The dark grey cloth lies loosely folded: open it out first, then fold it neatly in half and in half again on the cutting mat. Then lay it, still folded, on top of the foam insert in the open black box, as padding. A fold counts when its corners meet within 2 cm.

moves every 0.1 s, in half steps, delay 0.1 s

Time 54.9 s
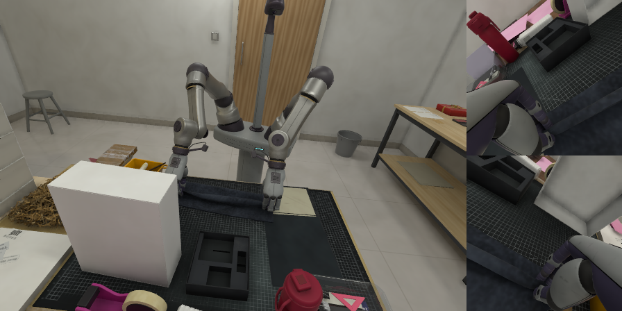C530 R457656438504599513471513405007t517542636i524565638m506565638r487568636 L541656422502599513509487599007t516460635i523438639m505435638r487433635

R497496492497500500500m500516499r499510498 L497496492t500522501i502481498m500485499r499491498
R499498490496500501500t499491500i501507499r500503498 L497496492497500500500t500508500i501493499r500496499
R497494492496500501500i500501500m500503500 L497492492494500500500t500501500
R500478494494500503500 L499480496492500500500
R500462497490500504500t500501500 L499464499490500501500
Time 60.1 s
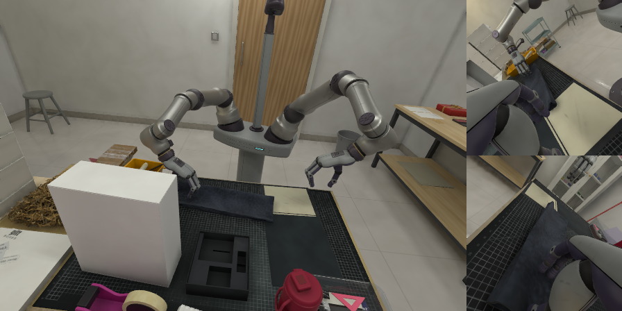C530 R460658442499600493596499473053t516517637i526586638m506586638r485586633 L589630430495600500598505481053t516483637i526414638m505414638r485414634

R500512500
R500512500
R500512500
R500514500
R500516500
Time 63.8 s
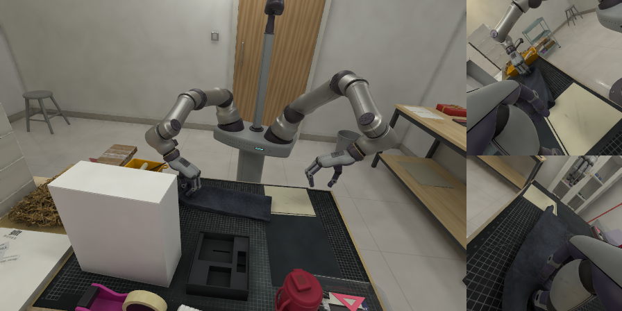C530 R466655441499600494596499474006t516537637i523560638m505559638r488555634 L589630430495600500598505481053t516483637i526414638m506414638r485414634

R511474497t504535484i498478490m500488494r500498500
Rr500498500
R500500500t505535484i498477490m500487494
Rt505536484
R503496500
R520472497500498503500t505537483i498476489m500486493
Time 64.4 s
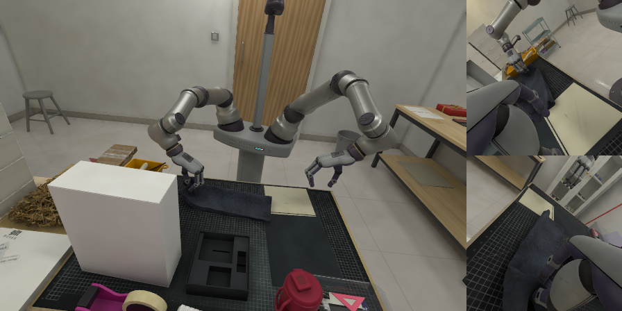C530 R469650440499600495596500473004t516538637i523559638m506559638r488554634 L589630430495600500598505481053t516483637i526414638m505414638r485414634

R541446493497498506500
R554428492497500508500
R557424492496500510500
R568432489494498508500i498476489m500486493
R578446488497498508500
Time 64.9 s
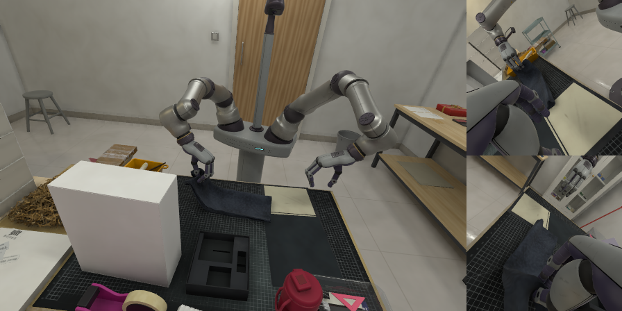C530 R479636439493599492596505474004t516538637i523559639m506558639r488553634 L589630430495600500598505481053t516483637i526414638m506414638r485414634

R586478485500498506500t505538483
R588506483i498475489m500486493
R581526485
R568532486501500501500t505539482m500485493
R555530487
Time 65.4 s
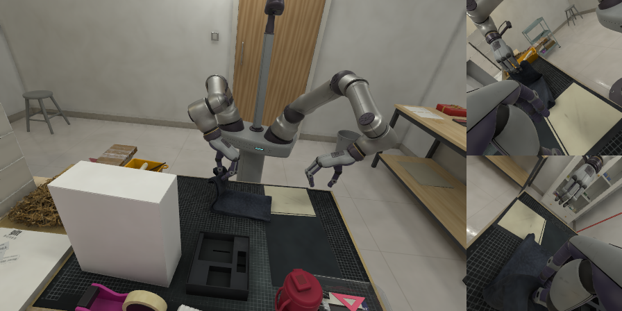C530 R501631435489599491597509475004t517538637i523558639m506558639r488553634 L589630430495600500598505481053t516483637i526414638m505414638r485414634

R541522493i498475488
R521512496t505540481
hold
hold
hold
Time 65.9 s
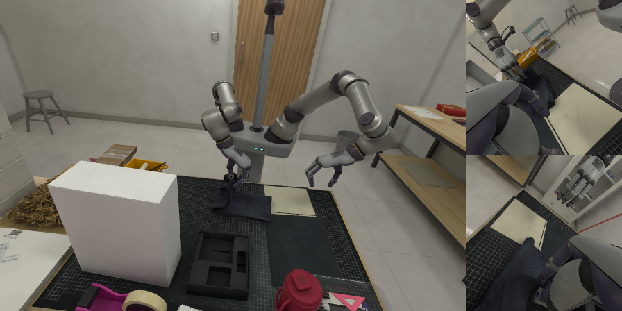C530 R511637433488599492596509475004t517537637i523558639m506557639r488553634 L589630430495600500598505481053t516483637i526414638m505414638r485414634

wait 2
Rm500485492
hold
R516510496499498501500
R538526487496498501500
R551538483492498503500
R551540483490496501500
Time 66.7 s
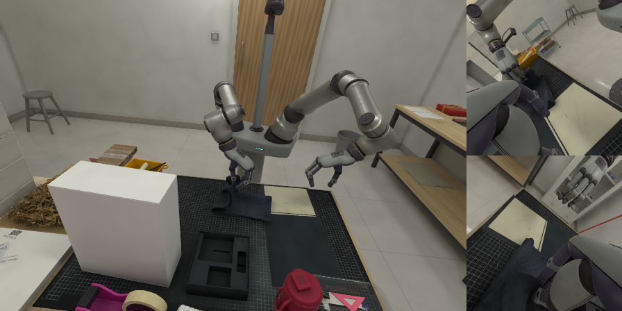C530 R514639432488599490597509476004t517537637i523558639m505557639r488553634 L589630430495600500598505481053t516483637i526414638m506414638r485414634

R548542486492498500500
R542546489494500500500
R533542493496500501500
R520536494
R511522497497500500500
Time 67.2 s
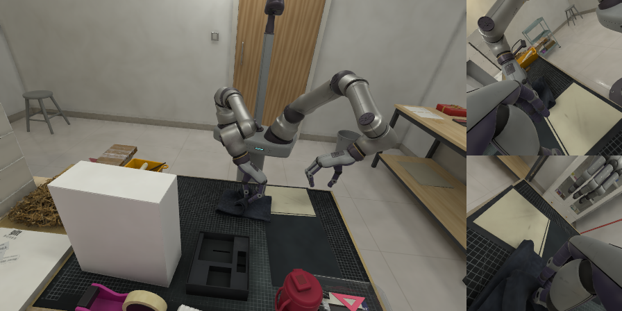C530 R526651428487598484597509477004t517537637i523558639m506557639r488553634 L589630430495600500598505481053t516483637i526414638m505414638r485414634

hold
hold
R500500500
Rt505540482 Lt500501500m500499500r500499500
R503500500500502497500t503532487i499482492m500492494r500505501 Lt500505500i500495500m500495500r499495500
R507498499t501507496i501505499m500512499r498519502
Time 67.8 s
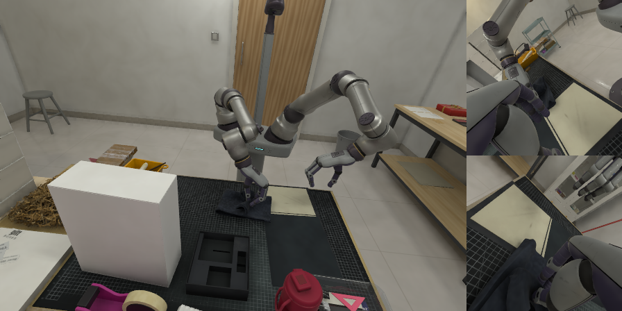C530 R528654428487598483597509477004t517537637i523558639m506557639r488553634 L589630430495600500598505481053t516483637i526414638m505414638r485414634

R508496497500500497500t500482500i502526500m500530501r497531502
R511496497500500497500t500473500i503529499m500528499r497530500 Li500499500
R510498499499500496500t500472500i502524498m500519498r498517498 Lr500499500
R510496499499500496500t500487500m500508498r499508497
R508496497t500498500i500503500
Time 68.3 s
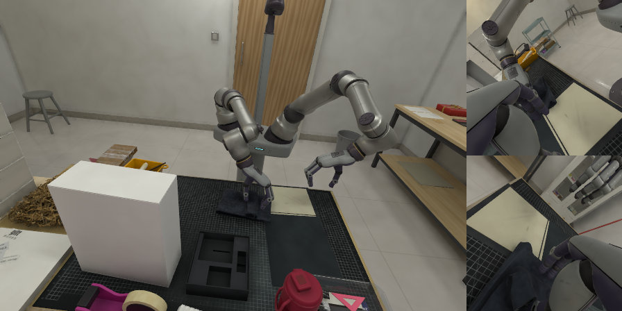C530 R530653427490598483597505476056t517515637i526587638m505587638r485588635 L589630430495600500598505481062t516488637i526410638m505409638r485409634

R510496499500502497500m500501500
R506480497499502493500i500499500
R501458499497500489500i500499500
R500446500499500487500
R500446500499500487500
